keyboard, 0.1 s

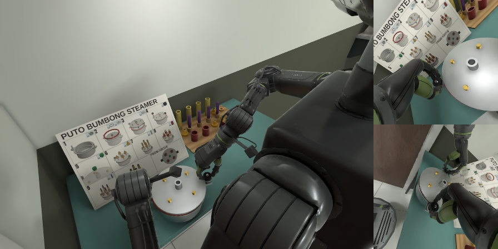R 42 543 401, 0 100 0, -95 0 -31, 12, tips 16 28 124, 16 67 125, 6 44 64, -10 43 57, -22 42 51. L -161 545 338, 0 100 0, 39 0 -92, 21, tips 16 -29 124, 24 -64 126, 6 -66 125, -10 -42 57, -22 -42 51. Base. Camera 1470, -4 62 78, 100 6 0

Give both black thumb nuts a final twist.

R> x12 L> e1 x15 ring -1 -1 -1
